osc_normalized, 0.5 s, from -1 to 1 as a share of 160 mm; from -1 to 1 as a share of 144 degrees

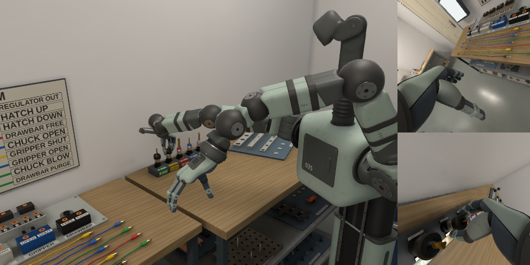R 408 -690 951, -1 1 -100, -73 -68 0, 40, tips 12 13 105, 20 66 105, 6 66 105, -8 35 49. L 570 72 1155, 0 0 -100, -100 0 0, 81, tips 13 10 103, 18 -89 104, 3 -89 105, -11 -90 102. Base. Camera 799 722 1579, -34 -87 -35, -93 37 -3

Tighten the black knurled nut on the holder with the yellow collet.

[-0.004, -0.003, 0.001, 0.001, 0.001, 0.173, -0.04, 0.000, 0.000, 0.000, 0.000, 0.000, 0.000, 0.000, 0.000, 0.000, 0.000, 0.000, 0.020, 0.000, 0.000, 0.000, 0.000, 0.000, 0.000, -1.00, 0.000, 0.000, 0.000, 0.000, 0.000, 0.000, 0.000, 0.000, 0.000, 0.000, 0.000, 0.000, 0.000, 0.000, 0.000]
